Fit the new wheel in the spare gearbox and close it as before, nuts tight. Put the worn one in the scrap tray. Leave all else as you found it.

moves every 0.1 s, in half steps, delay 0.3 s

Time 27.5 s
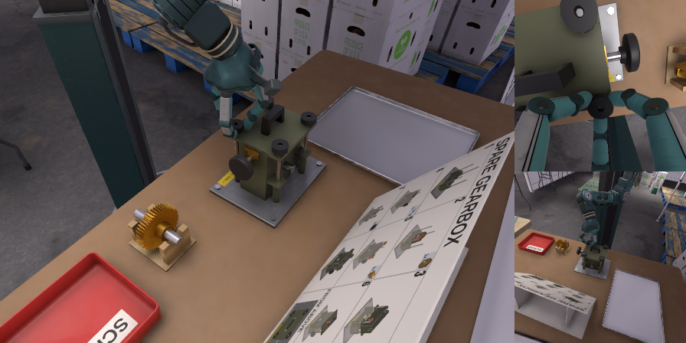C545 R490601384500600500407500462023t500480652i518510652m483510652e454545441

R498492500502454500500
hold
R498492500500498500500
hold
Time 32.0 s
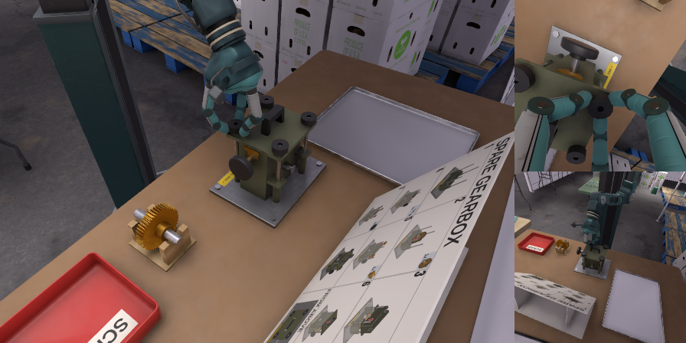C545 R490601384499600500419500559024t500480652i518510652m483510651e451548455

R498494502500430500500
R498494502500430500500m541476463
R498494502500428500500
R498494502500430500500
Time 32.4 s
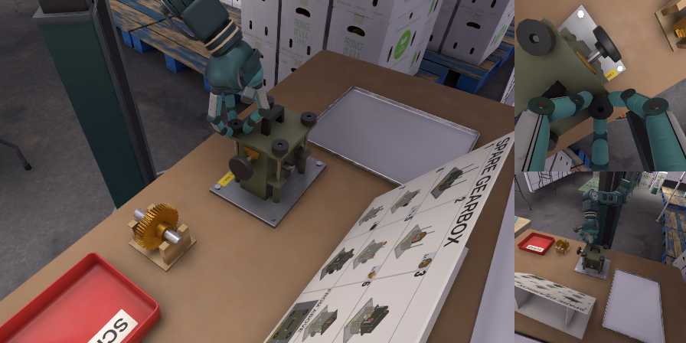C545 R490601384500600500400500509023t500480651i517510651m483510651e452547448

R496494500502430500500
R496494500502430500500t500533478i461478465m540476463
R496494500500432500500
R498494502500454500500
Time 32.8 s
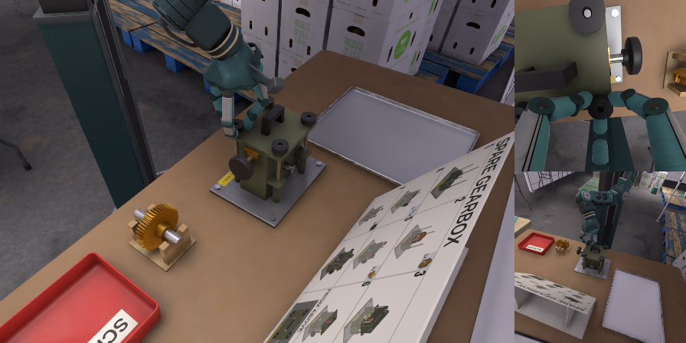C545 R490601384500600500410500456023t500480651i517510651m483510651e455544439

hold
hold
R498494500500500500500t500530482i465480471m537478470
Rt500513494i483490491m518490491
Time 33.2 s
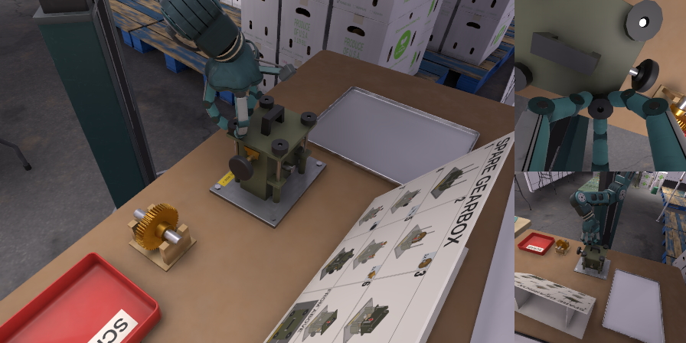C545 R490601384500600500435500424023t500480651i517510651m483510651e457542434

Rt500499500i500500501m500500501
Rt500499500i501500500m499500500
Rt500499499i501501499m499501499
Rt500499499i501501499m499501499
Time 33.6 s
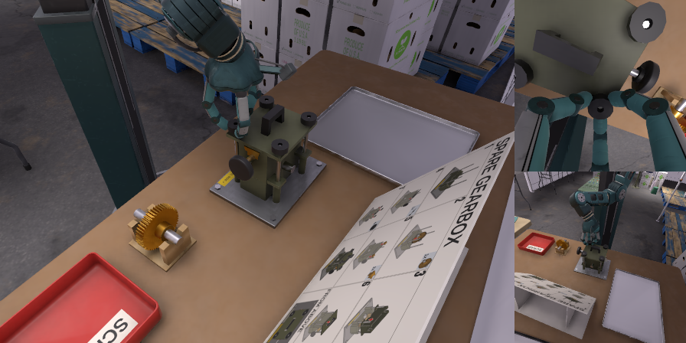C545 R490601384500600500435500424025t500479652i518510652m482511652e457542433

Rt500497499i502501499m497501499
Ri502501500
R498500502
Rt500499501i502501501m498501501
R500500502t500499501i502501500m498501501
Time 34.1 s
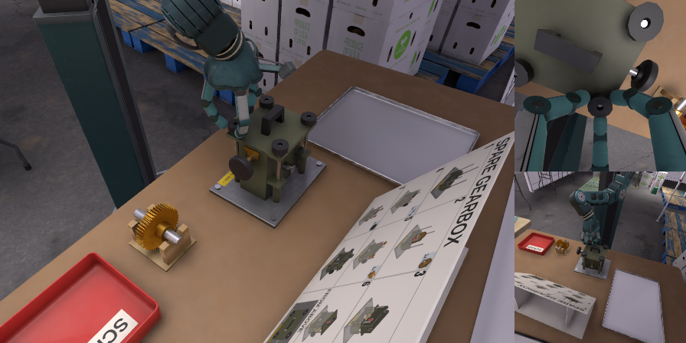C545 R490600384500600500435500424032t500475651i520512652m479512652e457542433

R502494502500512500500t500499501i502501500
R500486500500530502500i502501500
R498488500500556502500t500499500
R498494500500580500500
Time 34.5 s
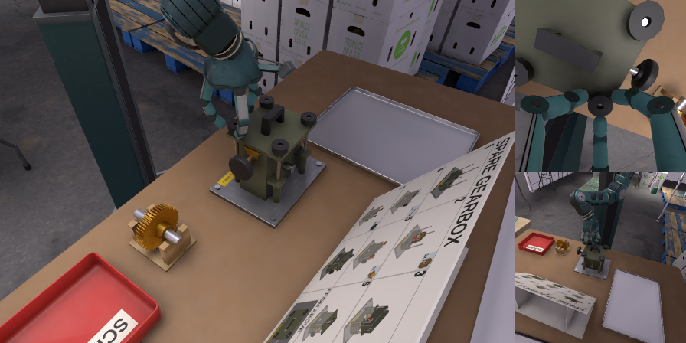C545 R490600384500600500434500425036t500473652i522513652m477513652e457542434

R498498500498594500500
R500500500498596500500
R500500502500596498500
R500500502500598500500
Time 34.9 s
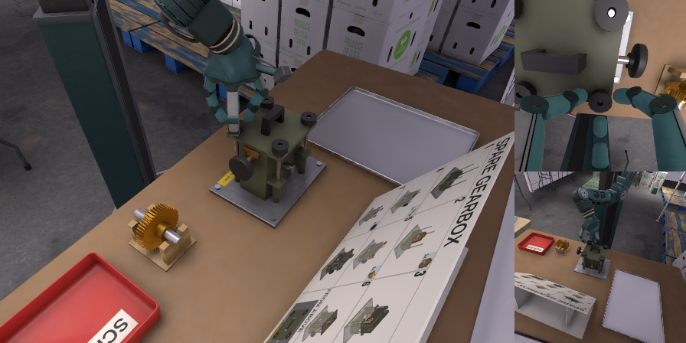C545 R490598384499600501406500465038t500473652i524514652m477514652e453545442

R502500500498598500500
R502502500498594500500
R500508502498574500500
R502518502498550500500
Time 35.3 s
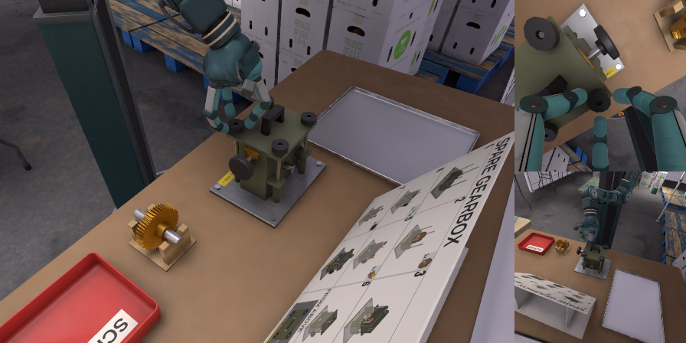C545 R490598384500600501407499538038t500472652i524514652m477514652e451548453

R502516502500526500500
R500508500500508500500
hold
hold
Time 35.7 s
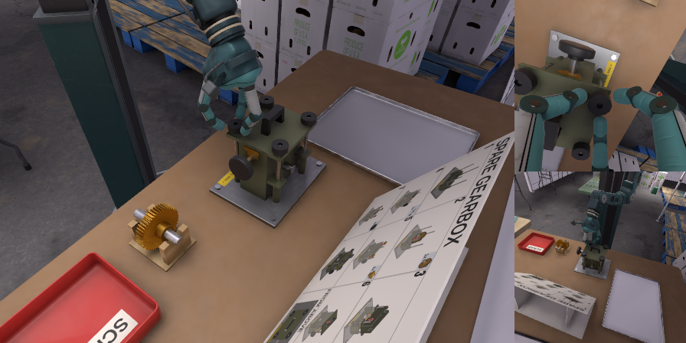C545 R490601384500600500436500577038t500472652i524514652m477514652e450549457

Ri499500500m501499500
Rt500506500i494497500m504498500
Rt500509500i496498500
Rt500504500i496498500m504498500
Rt500499500i496498500m504498500
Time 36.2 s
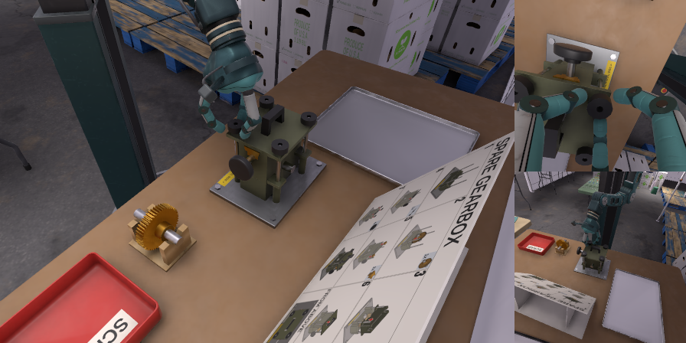C545 R490601384500600500438500578038t500473652i524514652m477513652e450549458

Rt500503499i497498499m504498499
Rt500516493i481489490m519489490
Rt500527486i469482478m531482478
Rt500530483i466480473m534480473
